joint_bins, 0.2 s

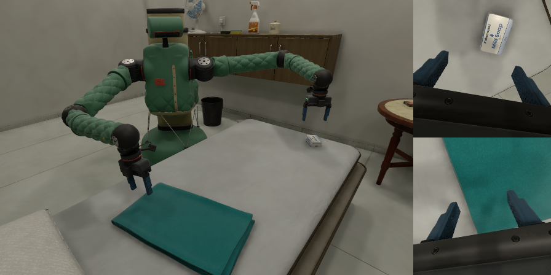R joints 75 20 -71 71 73 -90 82, 956 -23 80, 8 11 -99, 55 82 14, 75. L joints 58 100 -61 100 94 -86 -4, 534 811 162, 0 0 -100, 9 100 0, 100. Torso joints 173. Camera 1639 200 614, -90 3 -44, 4 100 -2

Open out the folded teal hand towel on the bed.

128 128 128 127 128 128 128 174 128 128 128 128 128 128 128 233 128
